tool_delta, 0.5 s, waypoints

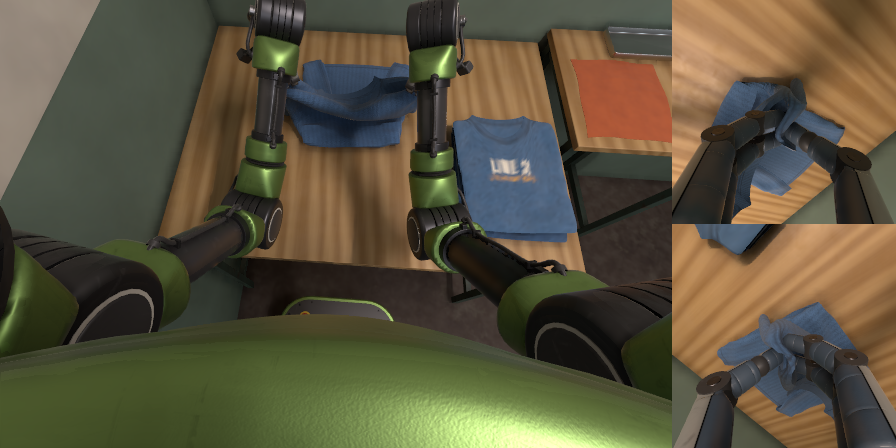R 198 560 553, 1 99 14, -57 12 -81, 0, tips 0 -7 142, 12 7 144, -12 9 144. L -119 561 578, 1 99 14, -43 -12 89, 0, tips 0 8 142, 12 -7 144, -12 -7 144. Base. Camera 739, 0 94 35, 100 0 0

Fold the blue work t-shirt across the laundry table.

R500499501500500500500t500517491i500487494m500487493 L500501501500500500501t500482490i500515493m500512493 B397501500
